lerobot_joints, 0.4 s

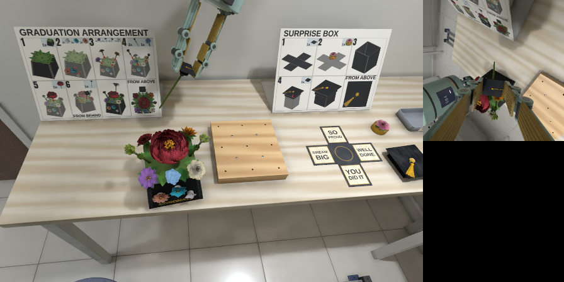R joints -7 51 82 4 80 119, 741 112 277, -56 1 -83, 75 -41 -51, 50. Torso joints 244. Base. Camera 340 -270 671, 50 35 -80, 63 -77 6
{"j1.pos": -6.9, "j2.pos": 50.9, "j3.pos": 82.4, "j4.pos": 4.4, "j5.pos": 80.5, "j6.pos": 119.4, "grip.pos": 28, "t1.pos": 244.3, "forward.pos": 0.0, "left.pos": 0.0, "turn_left.pos": 0.0}

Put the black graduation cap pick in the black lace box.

{"j1.pos": -13.6, "j2.pos": 47.9, "j3.pos": 88.3, "j4.pos": -6.9, "j5.pos": 79.7, "j6.pos": 137.4, "grip.pos": 19, "t1.pos": 244.3, "forward.pos": 0.0, "left.pos": 0.0, "turn_left.pos": 0.0}
